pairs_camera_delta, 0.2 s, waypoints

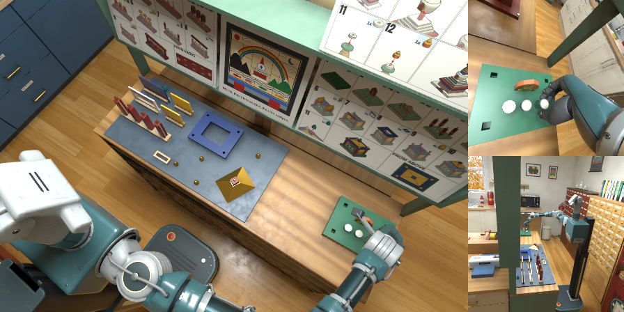R 431 261 918, -6 44 89, 89 -39 25, 18, tips 15 30 124, 24 62 125, 6 62 125, -10 43 58, -22 42 52. Base. Camera 1027, -5 -39 -92

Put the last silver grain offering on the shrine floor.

position x=+0 y=+0 z=+1 grip=-15 thumb thumb_x=+1 thumb_y=+7 thumb_z=-2 index index_x=-1 index_y=-5 index_z=-1 middle middle_x=+0 middle_y=-2 middle_z=+0 ring ring_x=+0 ring_y=+0 ring_z=+0 little little_x=+0 little_y=+0 little_z=+0 | base forward=+0 left=+0 turn_left=+0.0
